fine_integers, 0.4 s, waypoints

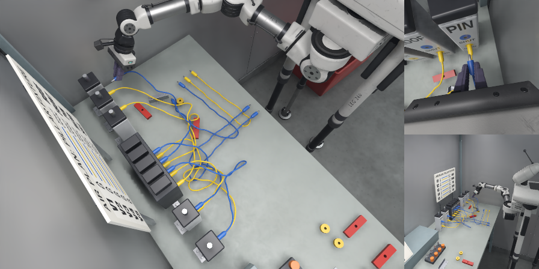R 765 -500 1004, 50 -2 -87, -4 -100 0, 12. Base. Camera 885 192 1846, -23 -32 -92, -76 64 -3
76485,-49969,100410,30245,-549,8122,1247,0,0,0

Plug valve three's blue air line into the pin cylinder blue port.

76479,-49958,100403,30250,-552,8119,0,-3,-1,-1
